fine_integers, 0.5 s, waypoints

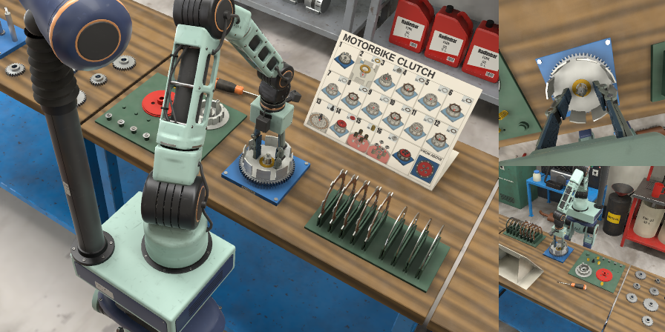R 467 43 945, -1 -1 -100, 1 -100 1, 54. Base. Camera -551 -518 2113, 59 36 -72, 56 -83 5
46687,4251,94500,31364,178,-126,5373,0,0,0

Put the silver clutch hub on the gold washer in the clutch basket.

48441,9359,100096,31398,153,19,9955,-25,35,-3
